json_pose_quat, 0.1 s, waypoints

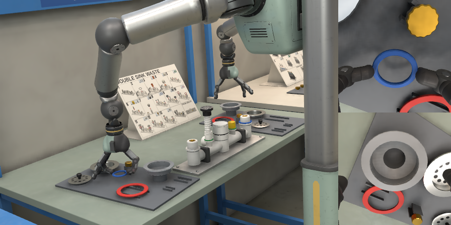R 603 -497 109, 0 0 -100, -84 -54 0, 120, tips 0 -70 145, 23 102 129, 0 68 147, -23 103 129. L 484 369 34, 0 0 -100, -85 -53 0, 46, tips 0 33 130, 23 -87 142, 0 -30 131, -23 -87 141. Base. Camera -706 1397 641, 65 -72 -25, -75 -65 -9
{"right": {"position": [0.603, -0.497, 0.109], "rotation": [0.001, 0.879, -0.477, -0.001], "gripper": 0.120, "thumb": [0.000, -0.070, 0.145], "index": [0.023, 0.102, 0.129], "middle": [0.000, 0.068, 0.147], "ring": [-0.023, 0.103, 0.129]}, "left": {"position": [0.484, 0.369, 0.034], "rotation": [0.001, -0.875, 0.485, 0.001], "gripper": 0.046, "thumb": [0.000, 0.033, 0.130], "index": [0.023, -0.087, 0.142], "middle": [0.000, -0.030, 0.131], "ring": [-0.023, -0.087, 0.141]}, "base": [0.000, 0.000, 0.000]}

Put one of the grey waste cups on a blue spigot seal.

{"right": {"position": [0.603, -0.496, 0.098], "rotation": [0.000, 0.881, -0.473, -0.001]}, "left": {"position": [0.482, 0.366, 0.053], "rotation": [0.002, -0.874, 0.486, 0.000], "gripper": 0.031, "thumb": [0.000, 0.029, 0.128], "index": [0.023, -0.092, 0.138], "middle": [0.000, -0.024, 0.129], "ring": [-0.023, -0.085, 0.142]}}
